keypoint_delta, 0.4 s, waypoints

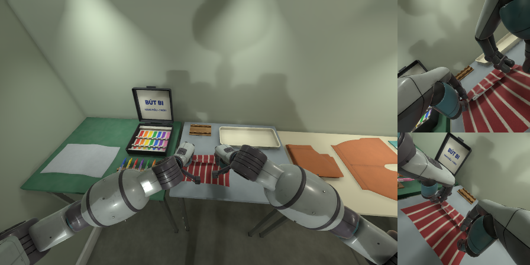R 102 587 364, 1 100 5, -20 -5 98, 22, tips 22 37 153, 30 79 154, 5 79 155. L -50 610 418, 2 95 31, -21 30 -93, 0, tips 22 -52 150, 30 -69 154, 6 -64 152. Base. Camera 642, 0 71 70, 100 0 0

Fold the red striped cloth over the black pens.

R500500500501500496499500505t500500500m500500500 L499498499500502496500502497t500505501i500498500m500491502 B500500500
